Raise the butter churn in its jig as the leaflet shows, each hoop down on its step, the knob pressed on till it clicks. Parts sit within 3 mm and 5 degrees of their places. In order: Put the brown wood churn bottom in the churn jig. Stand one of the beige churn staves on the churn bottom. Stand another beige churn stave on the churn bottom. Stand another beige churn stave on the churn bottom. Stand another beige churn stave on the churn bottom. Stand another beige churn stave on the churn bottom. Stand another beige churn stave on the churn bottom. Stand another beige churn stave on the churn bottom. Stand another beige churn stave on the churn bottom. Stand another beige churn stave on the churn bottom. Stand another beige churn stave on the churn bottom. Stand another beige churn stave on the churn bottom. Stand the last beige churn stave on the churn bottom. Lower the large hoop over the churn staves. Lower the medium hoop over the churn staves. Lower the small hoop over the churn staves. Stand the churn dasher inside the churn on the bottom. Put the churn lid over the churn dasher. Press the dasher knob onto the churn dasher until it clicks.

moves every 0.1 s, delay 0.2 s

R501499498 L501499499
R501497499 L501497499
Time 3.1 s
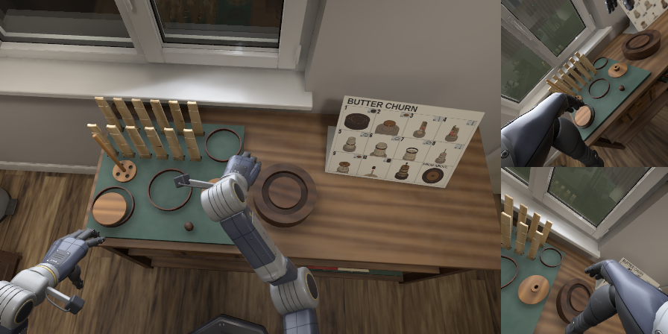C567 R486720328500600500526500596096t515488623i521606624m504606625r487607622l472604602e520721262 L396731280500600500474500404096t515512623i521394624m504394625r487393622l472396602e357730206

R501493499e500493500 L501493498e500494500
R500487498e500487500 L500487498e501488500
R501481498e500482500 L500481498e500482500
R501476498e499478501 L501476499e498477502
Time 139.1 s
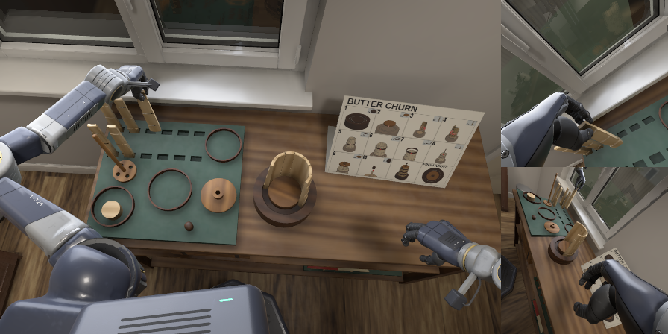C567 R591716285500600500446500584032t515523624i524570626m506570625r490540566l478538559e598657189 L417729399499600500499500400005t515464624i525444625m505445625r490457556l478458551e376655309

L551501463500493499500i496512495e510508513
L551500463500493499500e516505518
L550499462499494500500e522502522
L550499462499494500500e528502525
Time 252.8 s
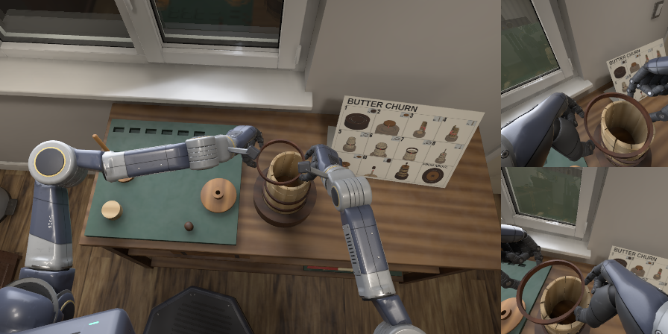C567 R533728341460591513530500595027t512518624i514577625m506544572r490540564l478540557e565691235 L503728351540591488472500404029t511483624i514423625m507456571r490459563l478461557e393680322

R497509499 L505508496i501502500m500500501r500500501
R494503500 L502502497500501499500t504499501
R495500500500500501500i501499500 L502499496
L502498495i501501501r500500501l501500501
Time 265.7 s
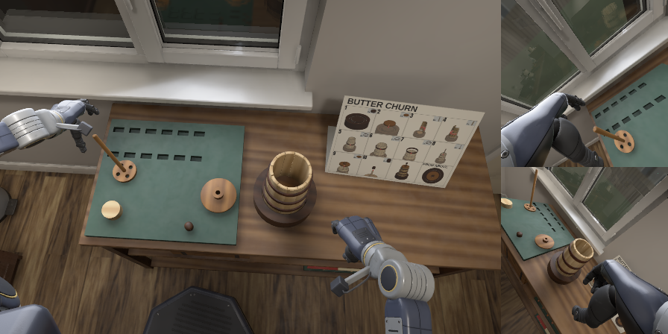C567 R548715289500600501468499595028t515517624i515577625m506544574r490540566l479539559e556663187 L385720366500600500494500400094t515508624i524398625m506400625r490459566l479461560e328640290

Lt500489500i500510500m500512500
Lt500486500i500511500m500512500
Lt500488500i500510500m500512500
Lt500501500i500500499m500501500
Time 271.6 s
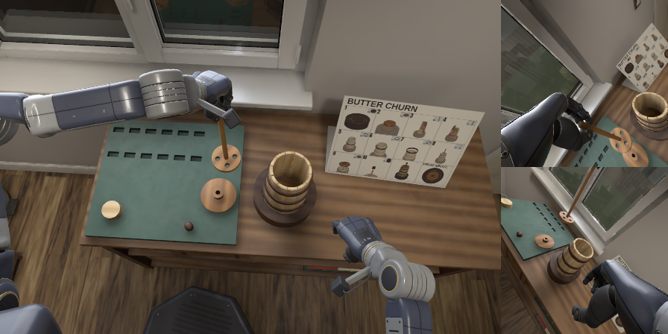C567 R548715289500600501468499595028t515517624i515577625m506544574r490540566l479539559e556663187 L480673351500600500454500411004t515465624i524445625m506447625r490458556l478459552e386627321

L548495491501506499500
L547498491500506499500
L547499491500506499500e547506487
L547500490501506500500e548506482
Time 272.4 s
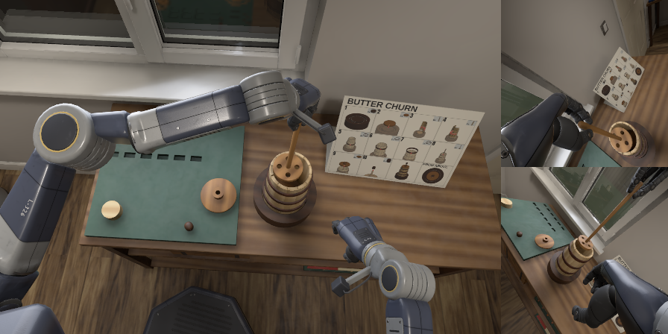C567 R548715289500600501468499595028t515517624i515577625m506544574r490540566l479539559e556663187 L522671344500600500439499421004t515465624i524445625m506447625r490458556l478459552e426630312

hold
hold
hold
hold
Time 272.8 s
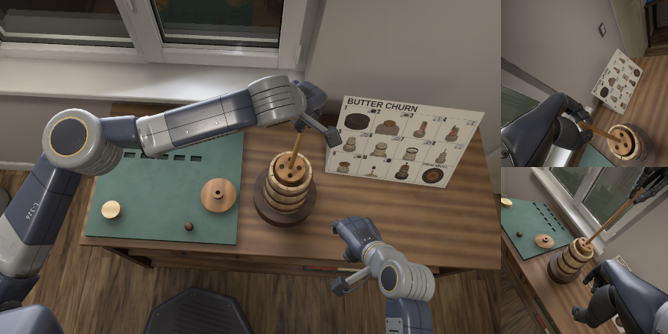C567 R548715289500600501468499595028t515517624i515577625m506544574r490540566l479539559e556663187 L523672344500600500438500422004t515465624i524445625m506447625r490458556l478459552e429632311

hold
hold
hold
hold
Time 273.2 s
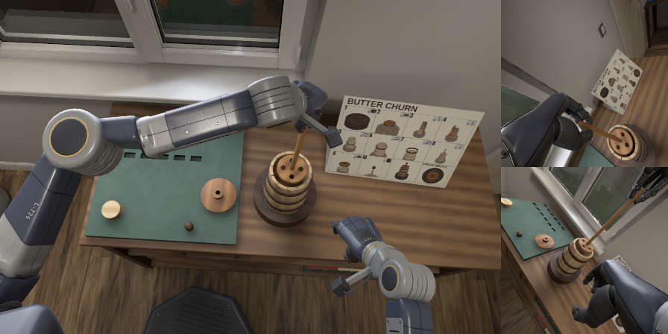C567 R548715289500600501468499595028t515517624i515577625m506544574r490540566l479539559e556663187 L524672343500600500438500422004t515465624i524445625m506447625r490458556l478459552e429632311

hold
hold
L498498498
Lt501493498i499505498m500502500r500499499l500499499
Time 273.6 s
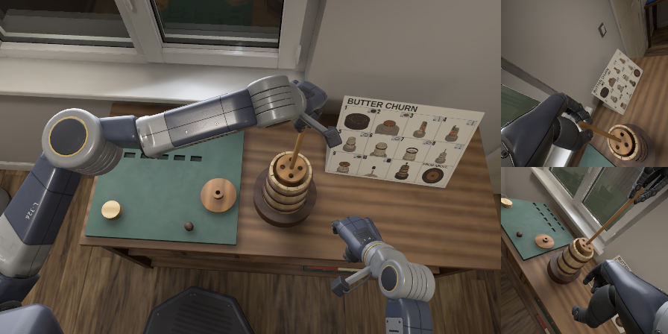C567 R548715289500600501468499595028t515517624i515577625m506544574r490540566l479539559e556663187 L524672344500600500438500422004t515465624i524445625m506447625r490458556l478459552e429632311

L497499499
hold
hold
L497506499
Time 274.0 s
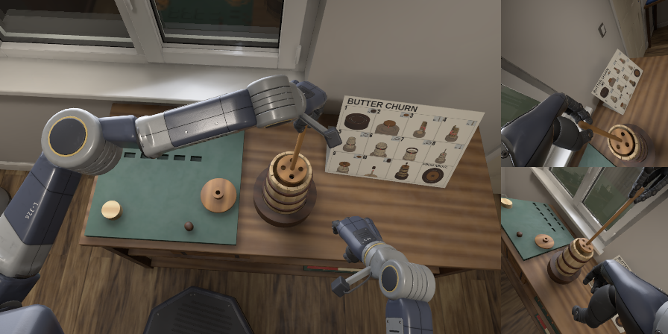C567 R548715289500600501468499595028t515517624i515577625m506544574r490540566l479539559e556663187 L523672343500600500438500422004t515465624i524445625m506447625r490457556l478458551e428632311

L496513499500500499500
L497518500
L497522500
L498529499
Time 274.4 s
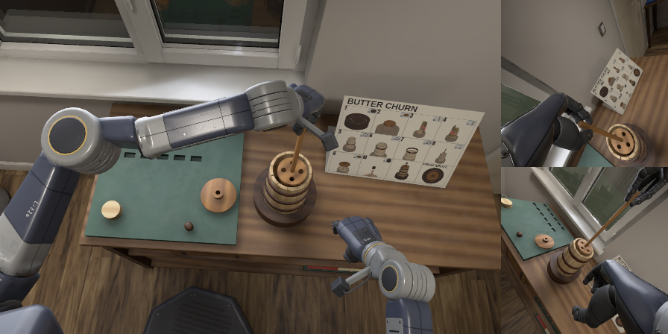C567 R548715289500600501468499595028t515517624i515577625m506544574r490540566l479539559e556663187 L523676343501600500438501422004t515465624i524445625m506447625r490457556l478458551e427633312

L498536498
L498539499e500518503
L498541499e500518502
L497542500e502519501
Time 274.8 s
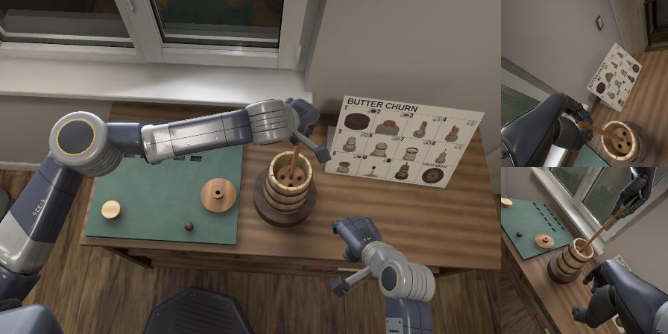C567 R548715289500600501468499595028t515517624i515577625m506544574r490540566l479539559e556663187 L523690343501600500438501422004t515465624i524445625m506447625r490457556l478458551e426640314

L497542499e502520500
L498535499e503518499
L499528499
L498522499
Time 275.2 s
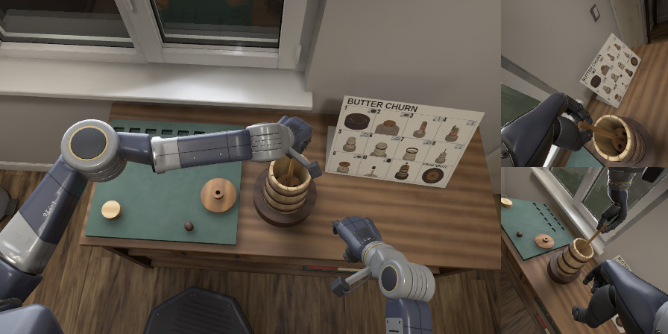C567 R548715289500600501468499595028t515517624i515577625m506544574r490540566l479539559e556663187 L523710344501600500438501422004t515465624i524445625m506447625r490457556l478458551e427649315

L498516499
L498508499
hold
hold
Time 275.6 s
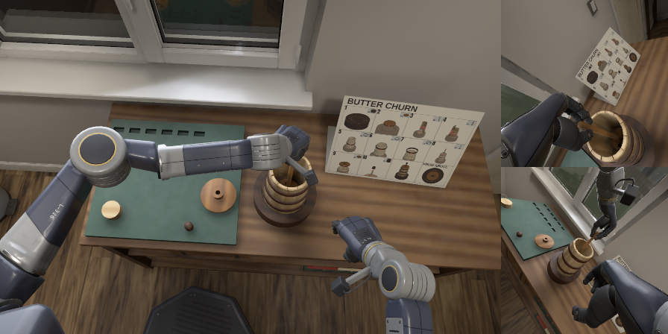C567 R548715289500600501468499595028t515517624i515577625m506544574r490540566l479539559e556663187 L523718344501600500438501422004t515465624i524445625m506447625r490457556l478458551e427653314

hold
hold
hold
hold
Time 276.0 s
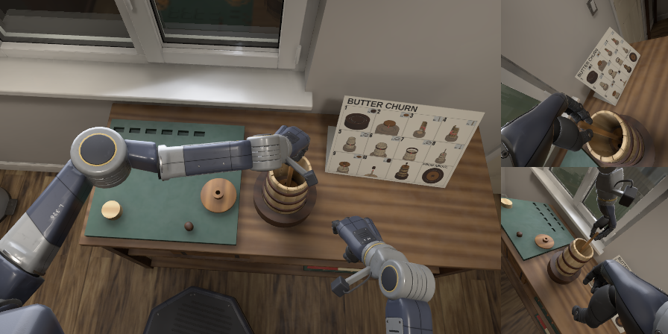C567 R548715289500600501468499595028t515517624i515577625m506544574r490540566l479539559e556663187 L523718344501600500438501422004t515465624i524445625m506447625r490457556l478458551e427653314

L498500499
L499501499501500500500
L499502499502500501500
L500502499502500501500
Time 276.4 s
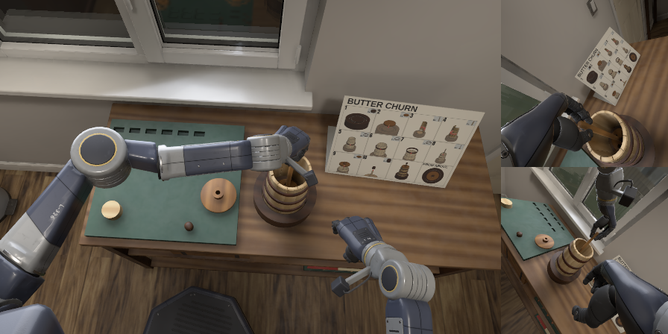C567 R548715289500600501468499595028t515517624i515577625m506544574r490540566l479539559e556663187 L523718344501600500438501422004t515465624i524445625m506447625r490457556l478458551e427653314

L500501499
L499500499501500500500m500503498
L499500499
hold
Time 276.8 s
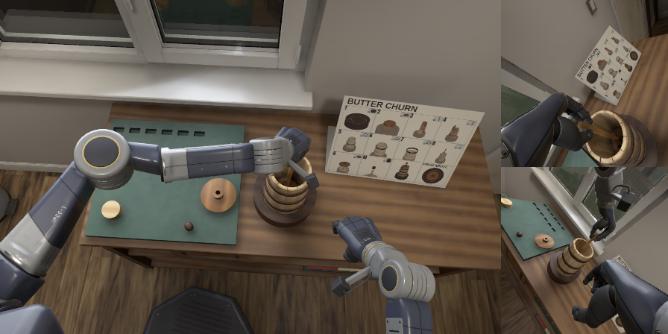C567 R548715289500600501468499595028t515517624i515577625m506544574r490540566l479539559e556663187 L523719344500600502438502422004t515465624i524445625m506447625r490457556l478458551e428654314

L498499499
hold
hold
hold
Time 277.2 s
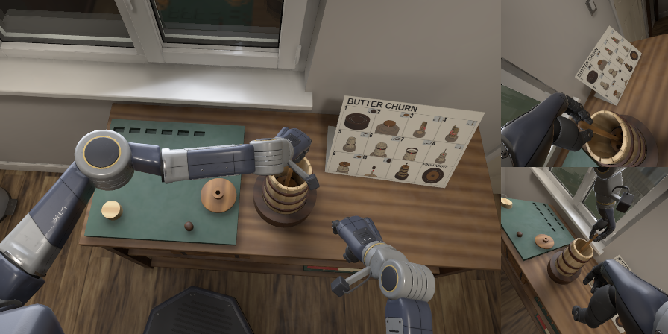C567 R548715289500600501468499595028t515517624i515577625m506544574r490540566l479539559e556663187 L523719344500600503438502422004t515465624i524445625m506447625r490457556l478458551e428654313

hold
hold
hold
L499500498
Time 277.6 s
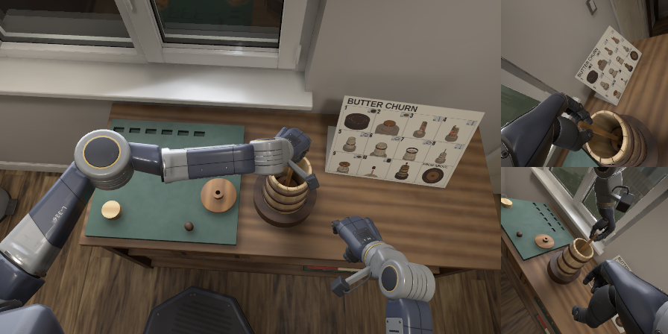C567 R548715289500600501468499595028t515517624i515577625m506544574r490540566l479539559e556663187 L523719344500600503438502422004t515465624i524445625m506447625r490457556l478458551e428654313

L499500497
L499500497
L499500497
hold
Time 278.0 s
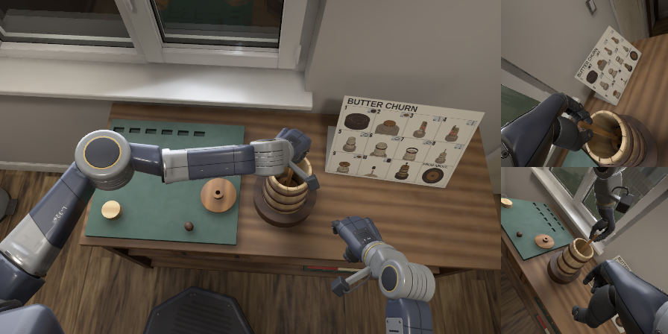C567 R548715289500600501468499595028t515517624i515577625m506544574r490540566l479539559e556663187 L523720343500600503438502422004t515465624i524445625m506447625r490457556l478458551e429654313

L499500498
hold
hold
hold
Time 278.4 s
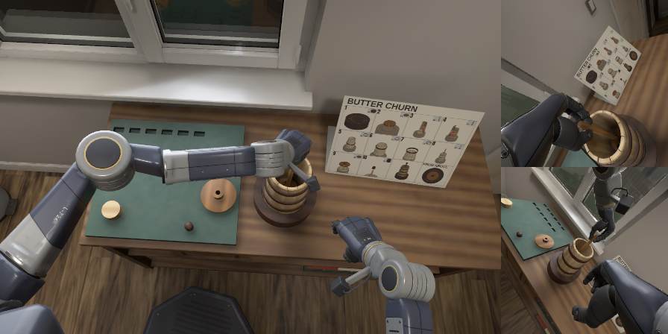C567 R548715289500600501468499595028t515517624i515577625m506544574r490540566l479539559e556663187 L524720343500600503438502422004t515465624i524445625m506447625r490457556l478458551e429654313

hold
hold
L498499500
hold
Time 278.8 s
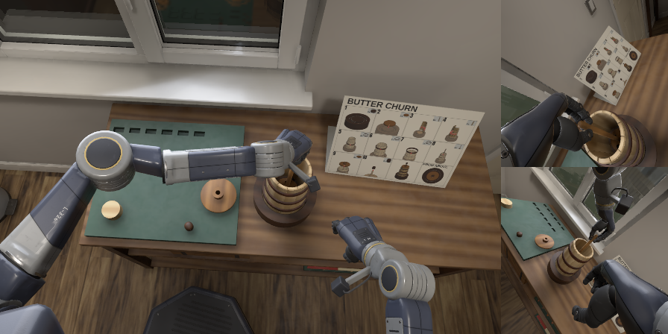C567 R548715289500600501468499595028t515517624i515577625m506544574r490540566l479539559e556663187 L524720343500600503438502422004t515465624i524445625m506447625r490457556l478458551e429654313

L498499500
L497499500
hold
L498499500
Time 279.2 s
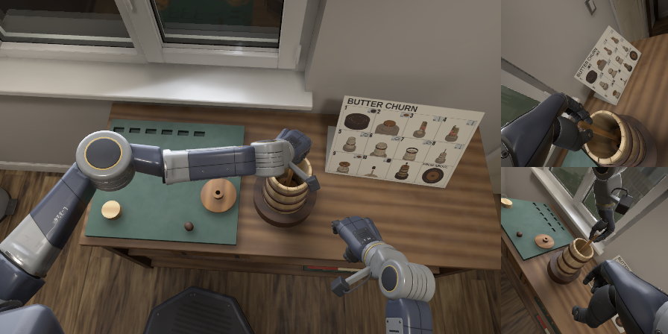C567 R548715289500600501468499595028t515517624i515577625m506544574r490540566l479539559e556663187 L524720343500600503438502422004t515465624i524445625m506447625r490457556l478458551e429655313

L498500500
L498500500
L498499500
L498499500
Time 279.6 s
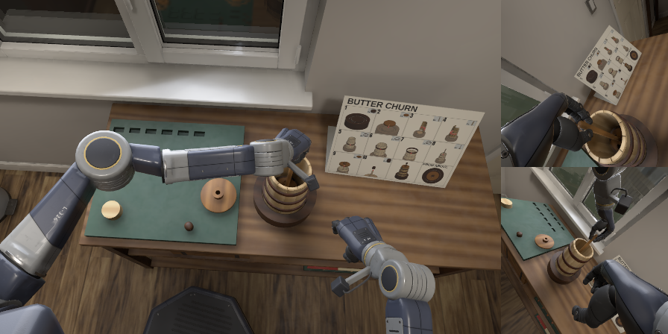C567 R548715289500600501468499595028t515517624i515577625m506544574r490540566l479539559e556663187 L523720344500600503438502422004t515465624i524445625m506447625r490457556l478458551e429655313

hold
L498501499
L498501499
L498501499
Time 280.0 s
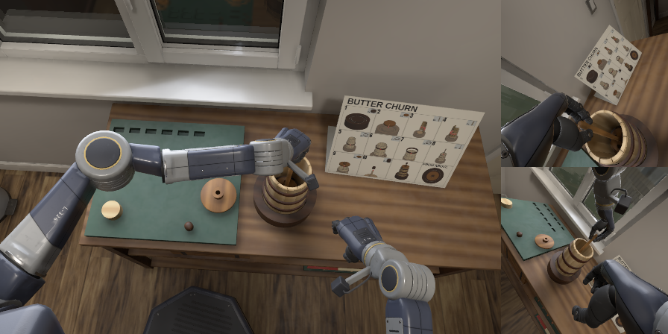C567 R548715289500600501468499595028t515517624i515577625m506544574r490540566l479539559e556663187 L523720344500600503438502422004t515465624i524445625m506447625r490457556l478458551e429655313

L498501499
hold
hold
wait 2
Lt501496499i499503499m500501500
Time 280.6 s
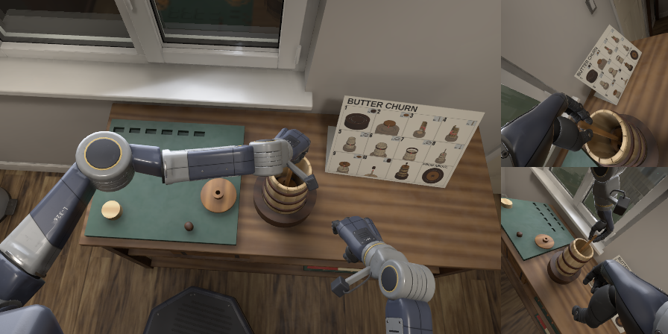C567 R548715289500600501468499595028t515517624i515577625m506544574r490540566l479539559e556663187 L523721344500600503438502422005t515466624i524444626m506447625r490457556l478458551e429655313

Lt500501500i500500501m500500501
Lt500502500i500498500m500498500
Lt500503500i500497500m500497500
Lt500504500i500496499m500496499
Lt500507500i500490500m500488500r500501502l500501501
L498498499t500512500i500486500m500483500r500503503l501503503
Lt500509500r500502506l501502506
Lr500501504l500501504
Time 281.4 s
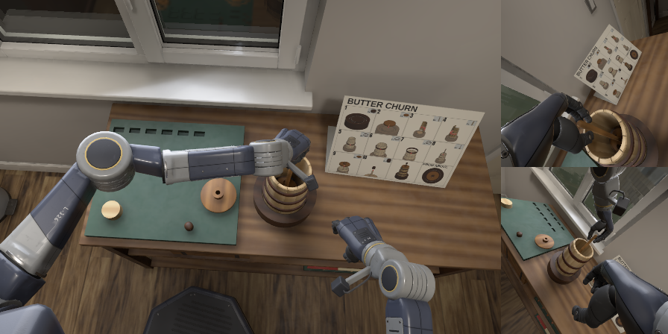C567 R548715289500600501468499595028t515517624i515577625m506544574r490540566l479539559e556663187 L523722344500600503438502422014t515470624i524440625m506442625r490457556l478458551e429655313

Lr500500503l500501502
Lr500499504l500500502
hold
Ll500500502
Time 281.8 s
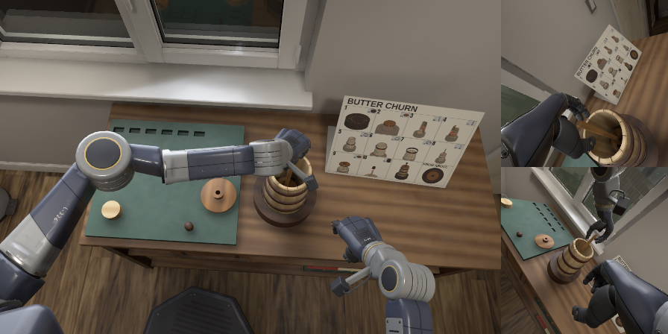C567 R548715289500600501468499595028t515517624i515577625m506544574r490540566l479539559e556663187 L523721344500600503438502422036t515479624i524428625m506428625r490459561l478460556e429655313

Lm501500500r500500502l500500502
Lt500496500i499505500m501503500r500501502l501501502
Lt500495500m500504500
Li500506500m500504500
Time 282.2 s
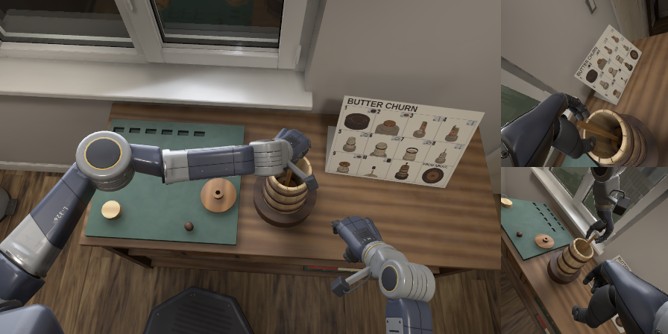C567 R548715289500600501468499595028t515517624i515577625m506544574r490540566l479539559e556663187 L523721344500600503438502422037t515479624i524428625m506428625r490459565l478460558e429655313

Lt500496500i500506500m500504500
Lt500496500i500505500m500504500
Li500506500m500504500
Lt500496500i500506500m500504500
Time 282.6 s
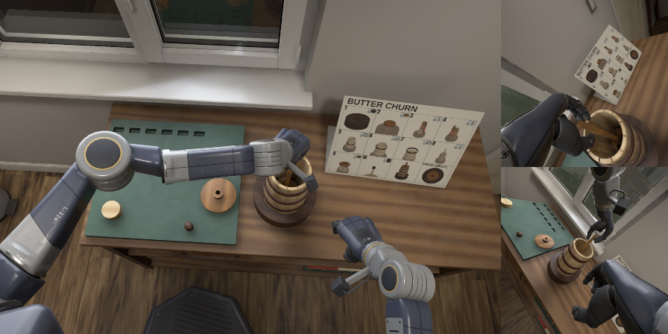C567 R548715289500600501468499595028t515517624i515577625m506544574r490540566l479539559e556663187 L523721344500600503438502422025t515474624i524435626m506433625r490460566l479461559e429655313

Lt500496500i500506500m500504500
Lt500496500i500506499m500504500
Lt500496500i500506499m500504500
Lt500496500i500506500m500504500
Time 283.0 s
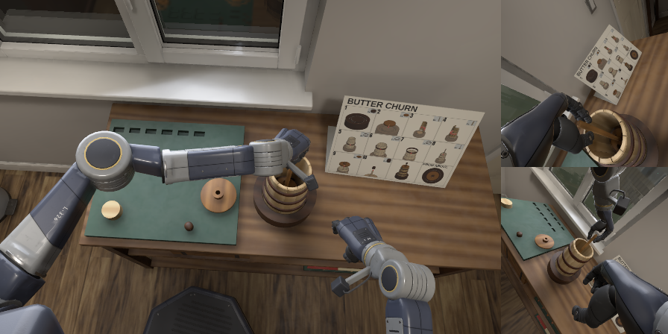C567 R548715289500600501468499595028t515517624i515577625m506544574r490540566l479539559e556663187 L523721344500600503438502422014t515469624i524442626m506438625r490460566l479461559e429655313

Lt500496500m500504500
Lt500496500i500503500m500505500
Lt500499500m500501500
Lt500494498i499503499m500502499r500500498l500500499
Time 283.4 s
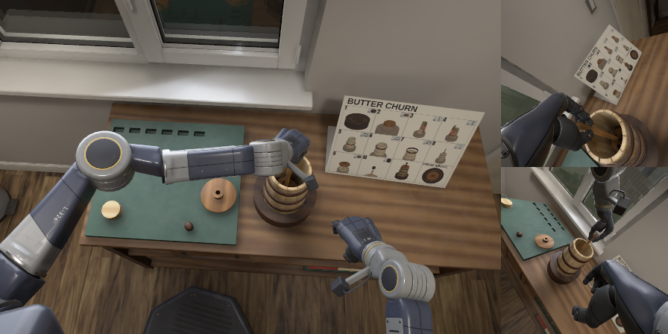C567 R548715289500600501468499595028t515517624i515577625m506544574r490540566l479539559e556663187 L523721344500600503438502422006t515466625i524448626m506442625r490460566l479461559e429655313

Lt501492497i499503499m500502498r500500497l500500497
Lt501491497i499504499m500505498l501500497
Lr500500497
Lt500493498m499506498r500500497l501499497
hold
Lr500500497
Lr500500497l500500498
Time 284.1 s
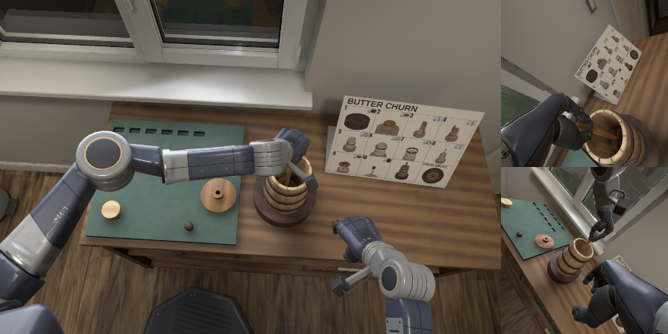C567 R548715289500600501468499595028t515517624i515577625m506544574r490540566l479539559e556663187 L523721344500600503438502422002t516464624i524451625m507442626r490460562l480461556e429655313

Lt500492498m500506497
Lr499499497l500499498
hold
hold
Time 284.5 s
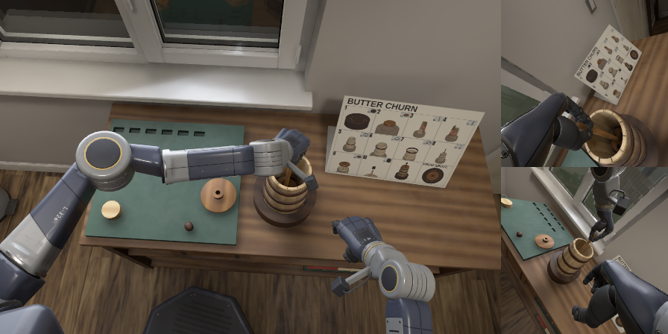C567 R548715289500600501468499595028t515517624i515577625m506544574r490540566l479539559e556663187 L523721344500600503438502422002t516463624i524451625m506442625r491460559l479460553e429655313

L498498499r500499499l500499499
L498497499
L499497499
L499497499i500501499r500499499
hold
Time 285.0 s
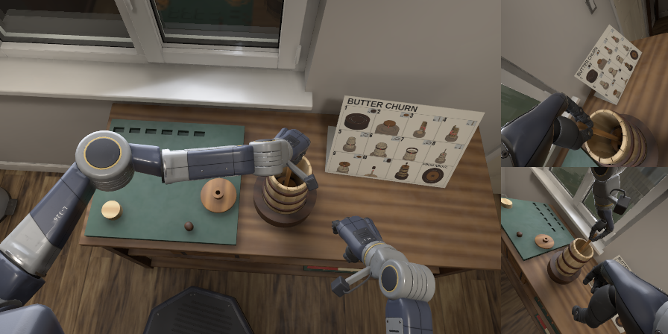C567 R548715289500600501468499595028t515517624i515577625m506544574r490540566l479539559e556663187 L523721344500600503438502422002t516463624i524451625m506442625r490458557l479459551e428655313

L499498498
hold
hold
Lt499493498i499500500m500507497
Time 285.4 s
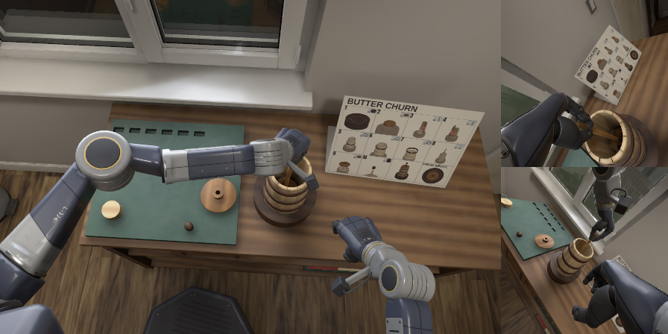C567 R548715289500600501468499595028t515517624i515577625m506544574r490540566l479539559e556663187 L523720344500600503438502422002t516463624i524451624m506442625r490457556l479458551e429655313

hold
L499499498
hold
hold
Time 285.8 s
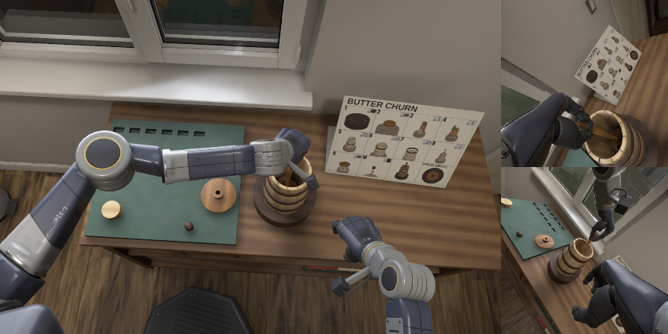C567 R548715289500600501468499595028t515517624i515577625m506544574r490540566l479539559e556663187 L523720344500600503438502422002t515463624i523451625m506442625r490457556l479458551e429655313

L499499499
hold
hold
hold
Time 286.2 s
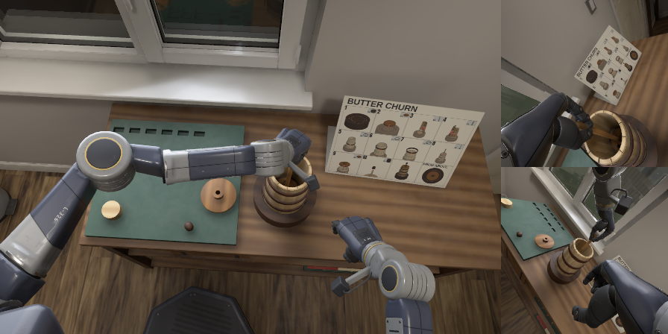C567 R548715289500600501468499595028t515517624i515577625m506544574r490540566l479539559e556663187 L524720344500600503438502422002t515463624i523451625m506442625r490457556l479458551e429655313

hold
hold
hold
hold
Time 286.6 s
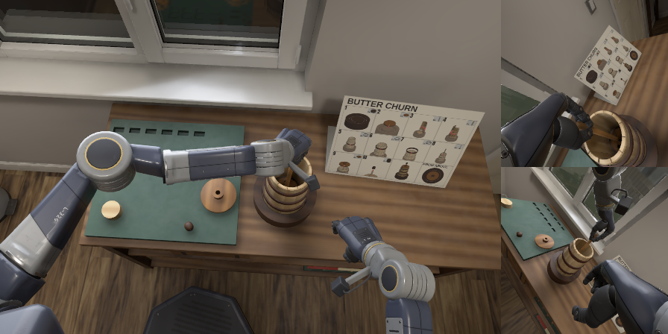C567 R548715289500600501468499595028t515517624i515577625m506544574r490540566l479539559e556663187 L524720344500600503438502422002t515463624i523451625m506442625r490457556l479458551e429655313

Lt498493497
L498500499
L498501499
L498501499
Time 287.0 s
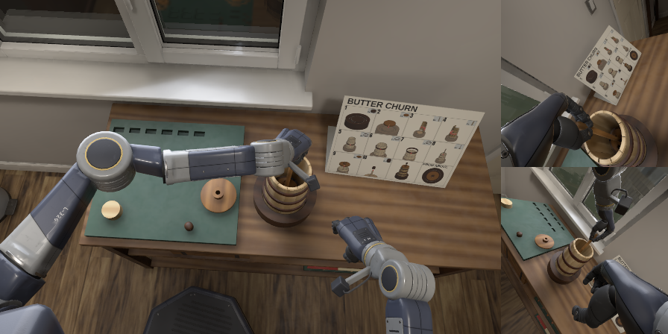C567 R548715289500600501468499595028t515517624i515577625m506544574r490540566l479539559e556663187 L524720344500600503438502422002t515463624i523451625m506442625r490457556l479458551e429655313

L499501499
L499501499t499494499m500505498
Lt500498499m500502499
L498500499t500501500i500499500m500499500
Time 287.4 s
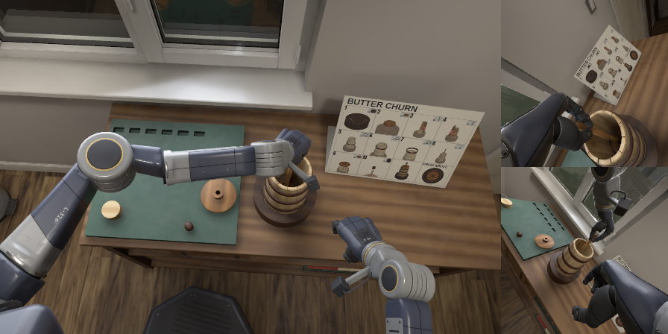C567 R548715289500600501468499595028t515517624i515577625m506544574r490540566l479539559e556663187 L524721344500600503438502422002t514463624i523451625m506442625r490457556l479458551e429655313

Lt500502500i500497500m500498500
Lt500503500i500496500m500497500
Lt500504500i500495500m500496500
L498498499t500512500i501482501m500489500r500501502l500500503
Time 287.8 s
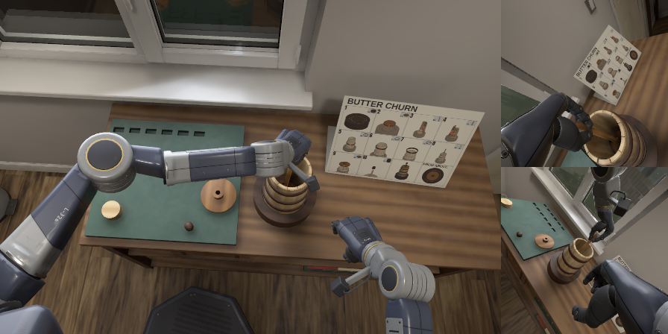C567 R548715289500600501468499595028t515517624i515577625m506544574r490540566l479539559e556663187 L524721344500600503438502422006t514465624i523450624m507440626r490457556l479458551e429656313

L498498499t500514501i500482501m500489500r500502506l500501503
Li501483501r500500505l501502506
Li500492500r500501503l500501504
Lt501500500r500500502
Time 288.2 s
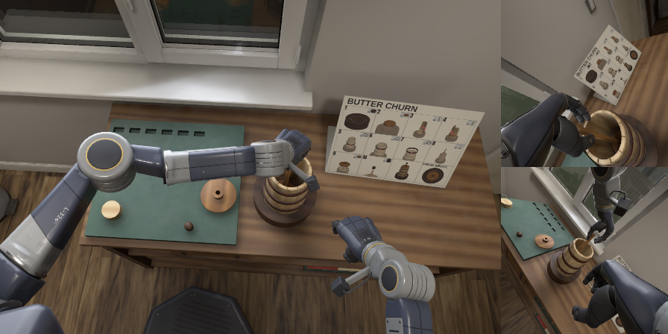C567 R548715289500600501468499595028t515517624i515577625m506544574r490540566l479539559e556663187 L524721344500600503438502422031t514477624i523433625m507429626r490459560l478459554e429656313

Lr500500502l500500502
Lr500500502
Lr500500502
Lr500500502l500500501
Lr500500502
L497499498
L495499497499500500500r500501501l501501501
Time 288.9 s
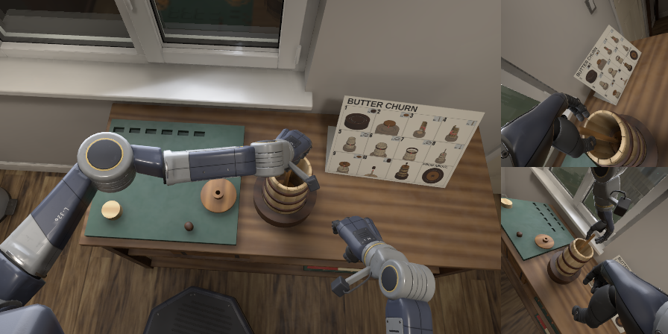C567 R548715289500600501468499595028t515517624i515577625m506544574r490540566l479539559e556663187 L524721344500600503438502422036t515479625i524428625m507427626r490459564l478460558e429656313

L495499497e498498501
L495499497499500499500e498498502
L495499497498500499500e497498502
L495499497
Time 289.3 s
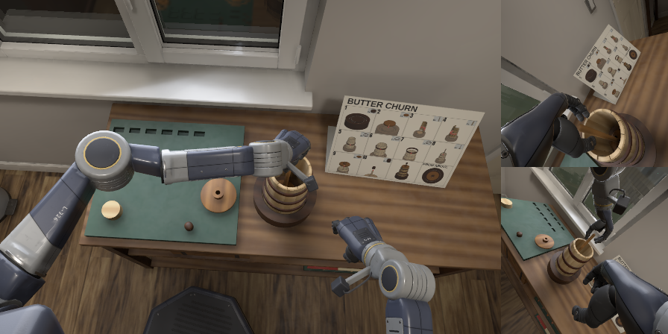C567 R548715289500600501468499595028t515517624i515577625m506544574r490540566l479539559e556663187 L523721343500600502438501422036t515479625i524428625m507427626r490460566l479461560e428655314

hold
hold
L498499499
hold
